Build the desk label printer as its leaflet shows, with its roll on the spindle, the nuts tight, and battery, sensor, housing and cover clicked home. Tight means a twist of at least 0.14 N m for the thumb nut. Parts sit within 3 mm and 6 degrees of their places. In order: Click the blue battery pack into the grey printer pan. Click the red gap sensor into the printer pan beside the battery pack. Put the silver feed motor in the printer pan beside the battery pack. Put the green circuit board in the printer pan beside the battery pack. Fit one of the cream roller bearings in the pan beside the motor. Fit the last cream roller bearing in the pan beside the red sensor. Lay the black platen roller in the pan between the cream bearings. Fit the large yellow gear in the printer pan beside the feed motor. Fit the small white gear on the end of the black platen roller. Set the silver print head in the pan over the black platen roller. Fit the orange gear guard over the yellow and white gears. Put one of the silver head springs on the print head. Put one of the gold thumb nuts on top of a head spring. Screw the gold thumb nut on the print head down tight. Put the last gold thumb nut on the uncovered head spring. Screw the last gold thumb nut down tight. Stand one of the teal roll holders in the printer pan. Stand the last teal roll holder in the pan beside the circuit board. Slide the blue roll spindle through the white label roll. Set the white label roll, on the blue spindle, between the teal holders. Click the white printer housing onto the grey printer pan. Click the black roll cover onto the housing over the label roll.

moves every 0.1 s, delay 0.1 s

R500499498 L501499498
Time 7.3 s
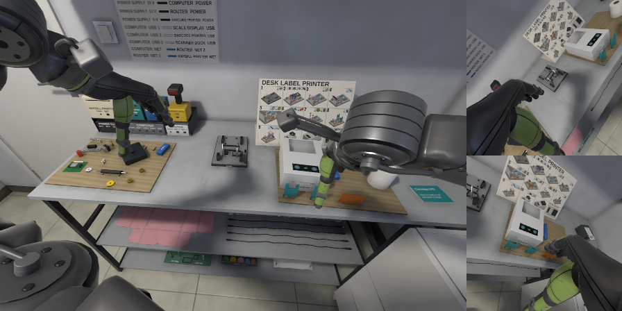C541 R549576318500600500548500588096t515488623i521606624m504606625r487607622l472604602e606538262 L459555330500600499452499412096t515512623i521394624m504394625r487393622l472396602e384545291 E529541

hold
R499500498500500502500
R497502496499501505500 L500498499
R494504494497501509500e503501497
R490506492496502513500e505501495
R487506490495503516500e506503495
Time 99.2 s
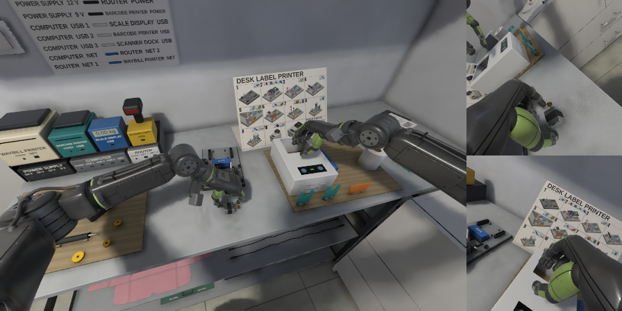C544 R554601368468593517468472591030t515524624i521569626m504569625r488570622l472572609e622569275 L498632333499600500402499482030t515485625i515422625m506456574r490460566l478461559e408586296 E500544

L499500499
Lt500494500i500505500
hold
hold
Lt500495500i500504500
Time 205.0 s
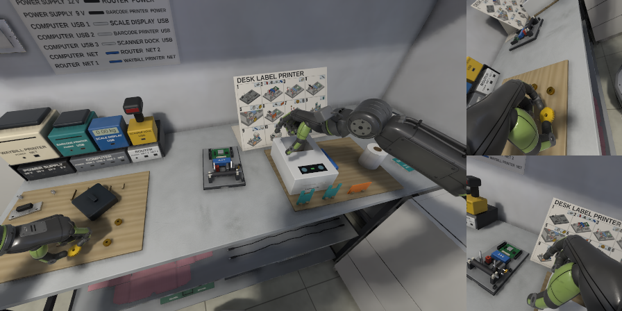C544 R538588362454588510473475593046t515504625i515585625m506544575r490540566l479539560e619568280 L400630298502600501427502431011t517472607i518435608m506455563r490457556l478458551e369549217 E500544

R452495483496501510500t500511500i500495500e485508515 L516457508505504495500
R452499482496501510500t500504500i500494500e482512516 L520457510505505494500
R452501482496501511500t501518497i502479496m500500497r500501498l500501498e479516516 L525459514506506493500
R452504482496502511500t500503500i500499500m500499500r500501500l500501500e477520515 L530464517506506492500
R452507483496502511500t500505500i500497500e474524514 L534470519506506491500
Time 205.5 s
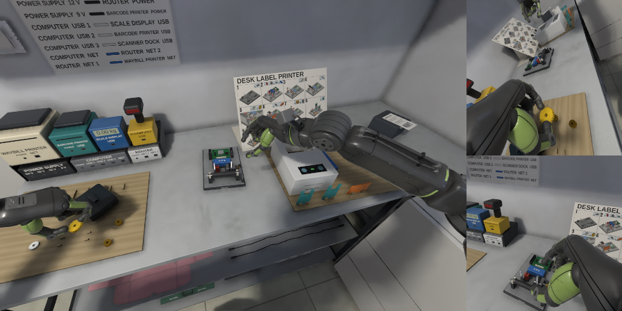C544 R508586352437577503480479596019t515521624i516566624m506544573r490540565l479539559e610573289 L411606305514598511423518439011t517472607i518435608m506455563r490457556l478458551e370549215 E500544

R454510483496502511500t499495501i498510502l500500501e472527511 L538476521506507491500
R460512485496502511500 L540481523506507491500
R468511487497501510500m500501500 L542486524507507490500
R479509490498501508500t500499500r500499500 L543492524507506490500
R488506494499501505500 L543497524506506490500
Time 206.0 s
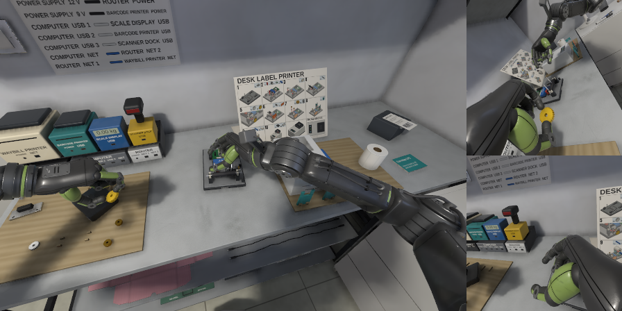C544 R485592344423564500486483598026t515518624i515575626m506543574r490541566l479540559e596588294 L433596317533593519420538453011t517472607i518435608m506455563r490457556l478458551e368553229 E500544

R495503496 L543500525506507490500
R499500498500500501500 L543503525506507489500
R501499499 L543506525505507489500
L543507525505507489500
L542508524506507487500e516532540
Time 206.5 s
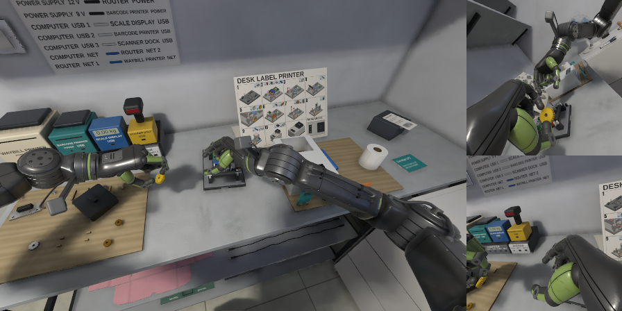C544 R483593343421561500487483598026t515518624i515576626m506544574r490540566l479540559e593592293 L457597332553582521424557468011t517472607i518435608m506455563r490457556l478458551e370558254 E500544

L539509522506507487500e520543534
L532509518504507488500e522545526
L525507514503506490500e522540519
L517506509503504493500e517530512
L510504505502502495500e511519506
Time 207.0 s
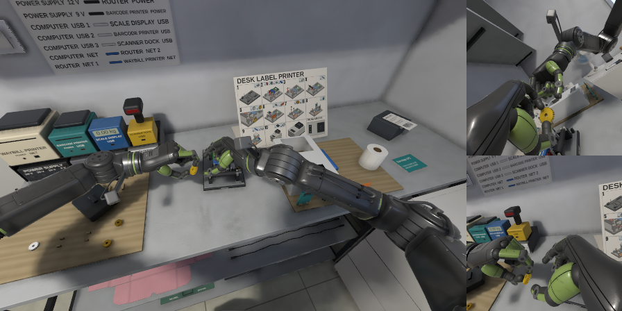C544 R483593342421561500487483598026t515518624i515576626m506544574r490540566l479540559e593592293 L475602342572567519435574482011t517472607i518435608m506455563r490457556l478458551e381578271 E500544

L505500502
hold
L501499499
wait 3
R502499499
hold
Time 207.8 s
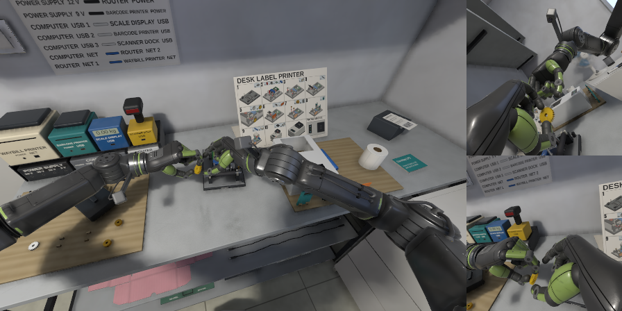C544 R483593342421561500487483598026t515518624i515576626m506544574r490540566l479540559e593592293 L477602343574565519438576483011t517472607i518435608m506455563r490457556l478458551e384583273 E500544

R502499499
hold
hold
hold
R498501498
R496504498t500501500i500498500
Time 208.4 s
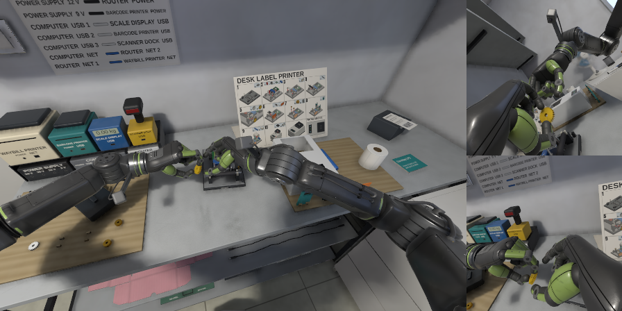C544 R483593343421561500487483598026t515518624i515576626m506544574r490540566l479540559e594592293 L477602343574565519438576483011t517472607i518435608m506455563r490457556l478458551e384583273 E500544

R493507499501499499500t501505500i501493499m500500499
R490508499t500504500i500496500m499500500
R490507499t500504499i500495499
R492506498t500501500i500501500m500500501
R495504498
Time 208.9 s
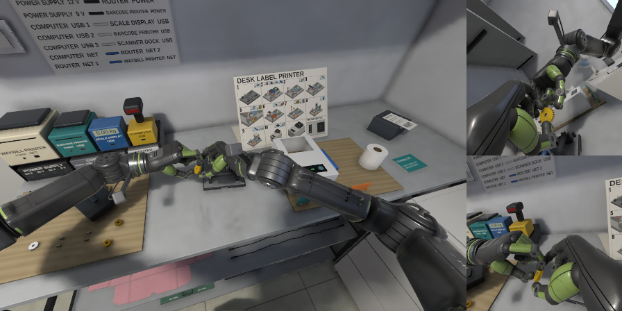C544 R479597342422562500486483597020t515522624i515571625m506544574r490540566l479540559e590594293 L477602343574565519438576483011t517472607i518435608m506455563r490457556l478458551e384583273 E500544

R498502499
Rt500499500
hold
Rt500504500i500496500
hold
Ri500496500
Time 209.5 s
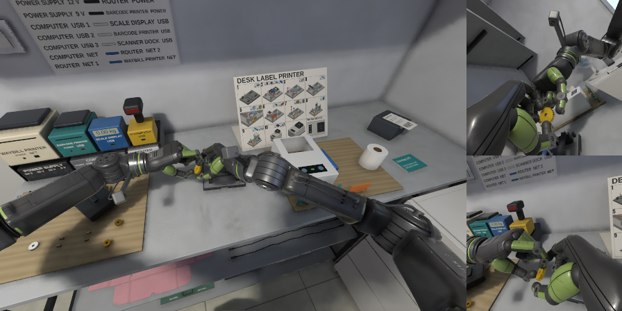C544 R477599342422562500486483597020t515523624i515571625m506544574r490540566l479540559e588596293 L477602343574565519438576483011t517472607i518435608m506455563r490457556l478458551e384583273 E500544

Rt500504500i500496500
Rt500504500i500498500
Ri499500500
Rt500499500i500499500
Rt500503499i500494499m500500499
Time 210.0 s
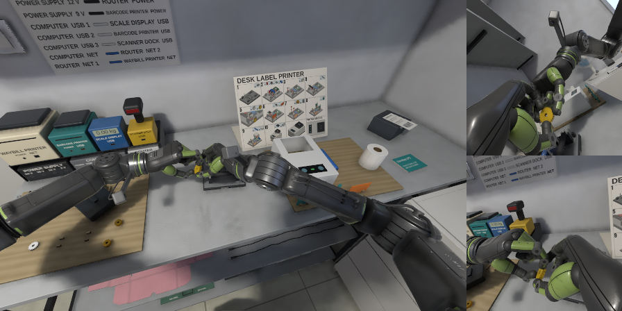C544 R477599342422562500486483598013t515528624i515568626m506544575r490540566l479540559e588596293 L477602343574565519438576483011t518472607i518435608m506455563r490457556l478458551e384583273 E500544

Rt500507498i501489498m500500497r500500498l500500498
Rt501510497i502488497r500500497
Rm500500497l501500497
Rt501510498i502489497m500500497r500500497
Ri501489497m500500497r500500497l501501498
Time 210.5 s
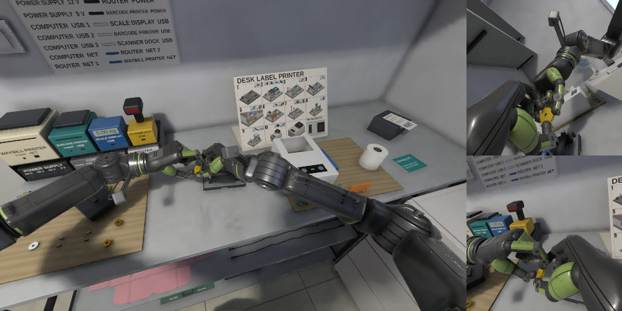C544 R477599342422562500486483598011t515529624i516566625m506544571r490540563l479540557e588596293 L477602343574565519438576484011t518472607i518435608m506455563r490457556l478458551e384583273 E500544

Rm500500497l500500498
Rm500500497r500500497l500500498
Lt499497498i500504498
Rm500500497r500501497l500501498 Lt500499500i500502500
Lt500501500i500499500
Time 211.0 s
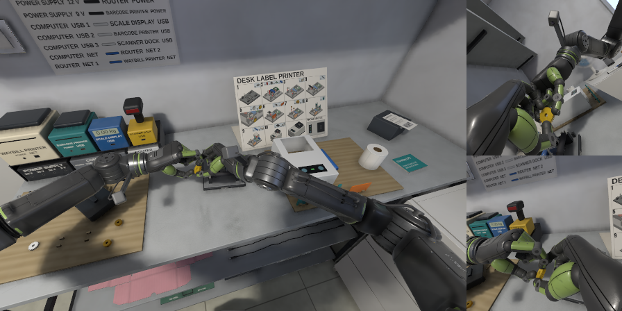C544 R477598342422562500486483597011t515530624i515566625m507544567r491540559l479540554e588596293 L477602343574565519438576484011t518472607i518435608m506455563r490457556l478458551e384583272 E500544

Rm500500497l500501498 Lt500504500i500497500
R500499499m500501498r499501499l500501498 Lt499506501i499494500
Lt499507501i499491500m500501505r500502504l500502503
Lt499505500m500502507r500501504l501503505
Rr500501499 Lm500502508r500502507l500501503
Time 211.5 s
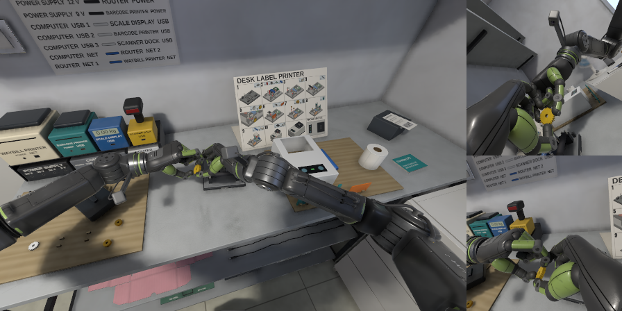C544 R477599342422562500486483597011t515529624i515566625m507545563r490541557l478542551e588596293 L477602343574565519438576483020t517478608i517430608m506456564r490458556l478458551e384583273 E500544

Li500499500m500500506l501501505
Lt500500499m500499504r500500504
Lr500500502l501501504
L499497498r500500502l500500502
L496494497m500500501e499501497
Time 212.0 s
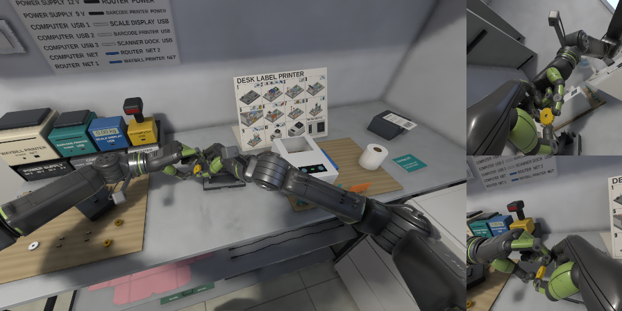C544 R477599342422562500486483597011t515529624i515566625m507545563r490542556l478542551e588596293 L477602343574565519438576483024t517480606i517426608m506457573r490459564l479461558e384583273 E500544

L493489497r500500501e497501494
L490486496e496500493
R502496499 L489484496499498501500e494497492
R502492500501500499500 L490484497498496502500t500496500i500505500e493495491
R505489502502501497500 L491486499498493504500e492492491
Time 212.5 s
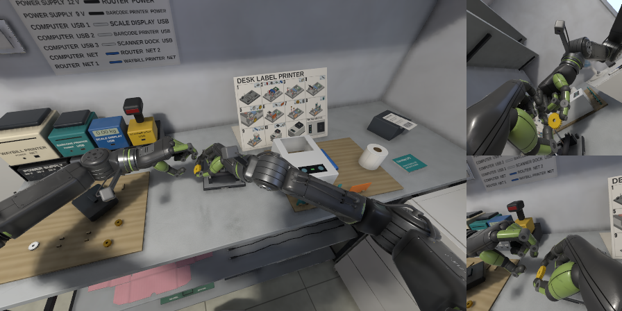C544 R477598342422562500486483598011t515529624i515566625m507545563r490542556l478542551e588596293 L472597342573565519437576482024t517480606i517426608m506457574r490459565l478461559e381582269 E500544

R509488505504501494500 L491489500497489505500e490488489
R516489511506502490500 L489493501495486506500t500501500
R521490515507504487500e508477509 L487496502493485507500t500498500i500503499m500500499r500500499l500500499
R527493519508505485500 L485497503493485507500t500501500i500501499m500499500r500500501l501500500
R530496522509505484500 L484497503493484506500t500498500i500503499m500500498r500500499l501500499
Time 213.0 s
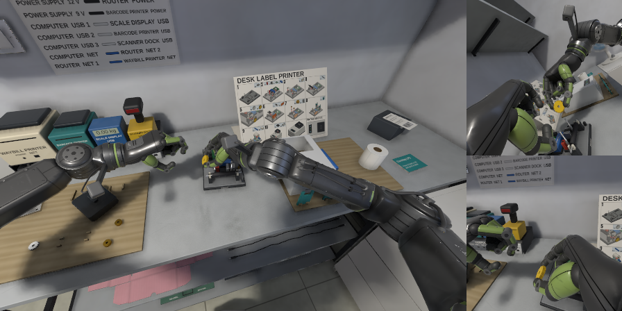C544 R483593348432573509487476596011t515529624i515566625m507545563r490542556l478542551e591587297 L465593343561574528436567463018t517477606i517431608m506457574r490459565l478461559e376573263 E500544

R532501524509505484500 L483497503492484505500i500498500m500500501r500500501l500500501
R533506524509506484500 L482497503492484505500
R531516522509506485500 L481498504491484504500l500500501
R527527519508506486500e504503496 L481498504491484503500
R521536515507506488500e501510495 L481501504491483503500t500501500
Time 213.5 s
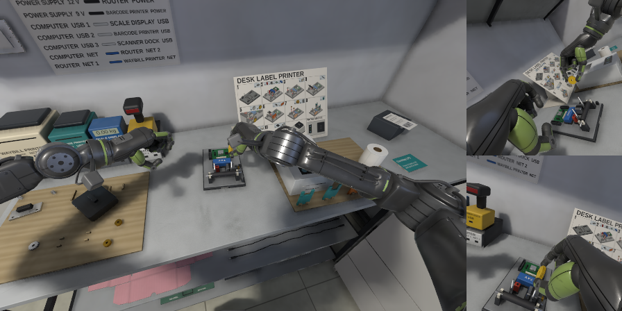C544 R499595360455585526488465593011t515529624i515566625m507545563r490542556l478542551e596581297 L456592346546583532444555438016t517475606i517431607m506457574r490459566l478461560e371559259 E500544

R516541511506505490500e498516494 L481503504491483502500
R510542506504503493500 L481506505491483501500
R506539502503502495500 L483508504491483501500
R503532500 L485513504491484500500
R501525499 L487517503491484499500
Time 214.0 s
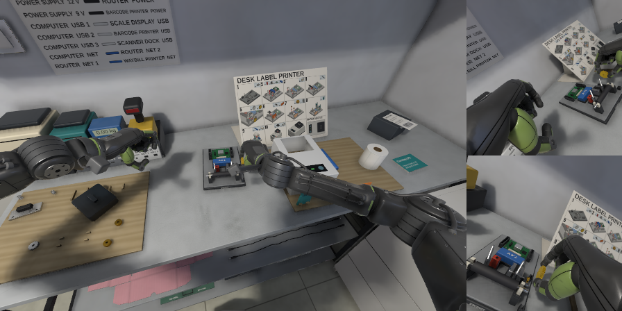C544 R509619368475589539488457590011t515529624i515566625m507545563r490542556l478542551e595589294 L443596349532590529468539414017t517476606i517430607m506456574r490459566l479461560e371558256 E500544

R501517499 L490519502492485499500
R501511499 L492517502494488499500
R501504499 L495513501495491499500
L497509500497494500500
L499504499
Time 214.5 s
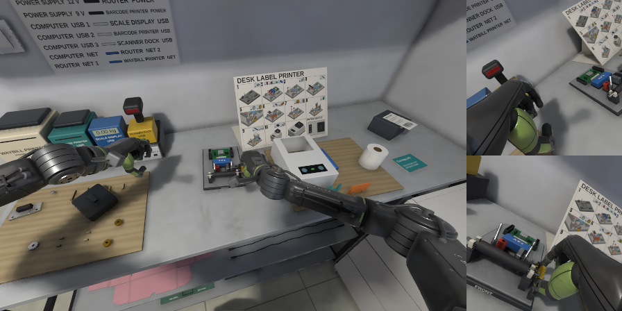C544 R509628368476589539488457590011t515529624i515566625m507545563r490542556l478542551e593594291 L438605350528593524490527404017t517476606i517430607m506456574r490459566l479461560e371560259 E500544

hold
R501499499
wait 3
R500499499500501500500
R499498498501503499500e495499503
R497498498501503499500
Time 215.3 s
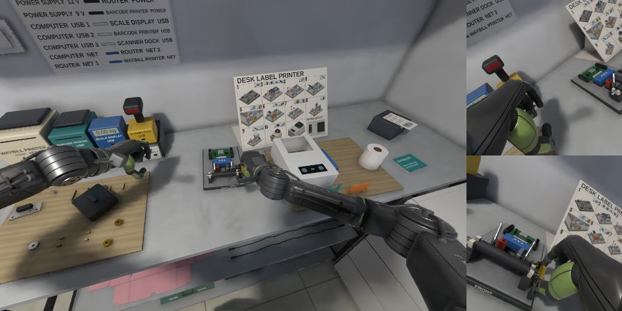C544 R509628368476589539489457590011t515529624i515566625m507545563r490542556l478542551e593594291 L437607350526594523493526404017t517476606i517430607m506456574r490459566l479461560e372560259 E500544

R496498498
R496499499
R496499499
R501499499
Rt503511497i501490498r500501500
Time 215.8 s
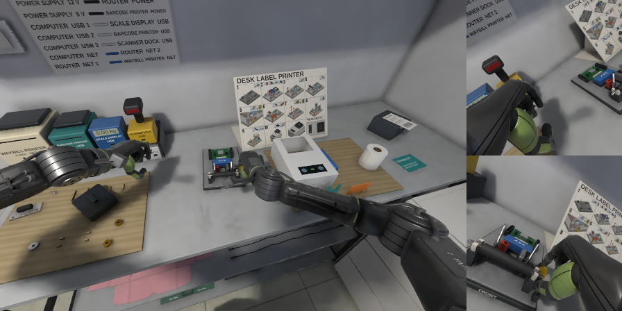C544 R508628368478589541491457590011t514529624i515566625m507545563r490542556l478542551e591595293 L437607350526594523493526404017t517476606i517430607m506456574r490459566l479461560e372560259 E500544

R501499499
hold
hold
hold
hold
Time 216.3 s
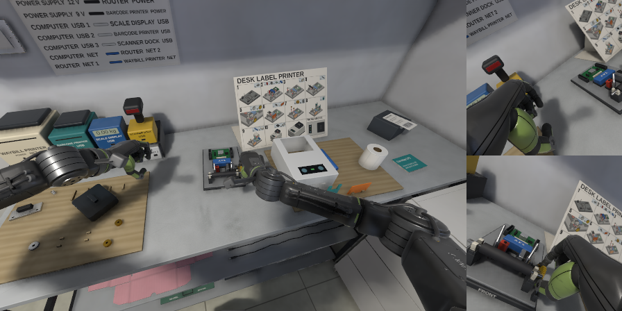C544 R508628368478589541491457590011t515530624i515566626m507545563r490543556l478542551e591595292 L437607350526594523493526404017t517476606i517430607m506456574r490459566l479461560e372560259 E500544

R500498499
R500498498
hold
R500500498
hold
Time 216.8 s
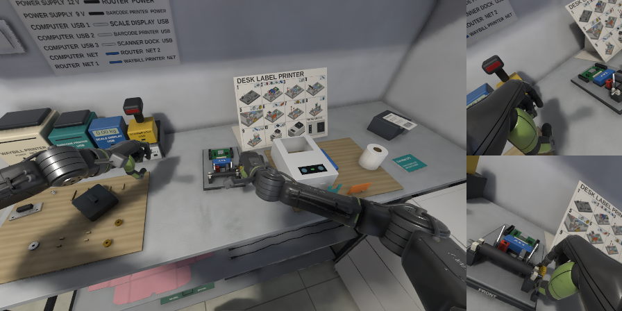C544 R508628368478589541491457590010t515530624i515566626m507545563r490543556l478542551e591595292 L437607350526594523493526404017t517476606i517430607m506456574r490459566l479461560e371560259 E500544

R500500499
R500500500
R500499501
R500498501
R500497500
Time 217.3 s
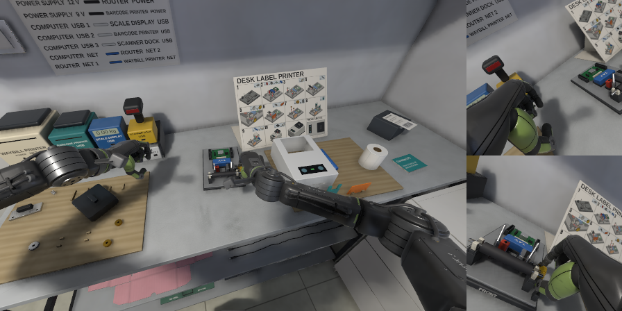C544 R508628368478589541491457590010t515530624i515566626m507545563r490543556l478542551e591595292 L437607350526594523493526404017t517476606i517430607m506456574r490459566l479461560e371560259 E500544

R500497498
hold
R500499498
hold
hold
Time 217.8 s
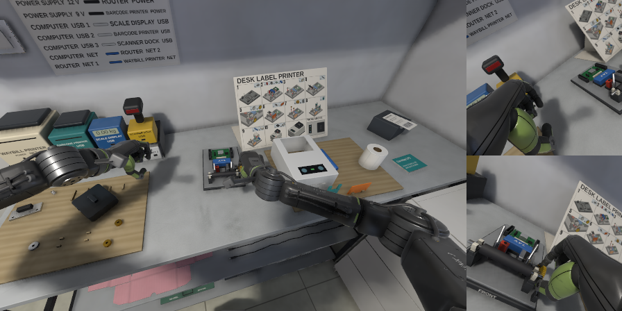C544 R508628368478589541491457590010t515530624i515566626m507545563r490543556l478542551e591595292 L437607350526594523493526404017t517476606i517430607m506456574r490459566l479461560e371560259 E500544

hold
R499500499
R498500498
R497499498
R496499498
Rt501506499i501493498
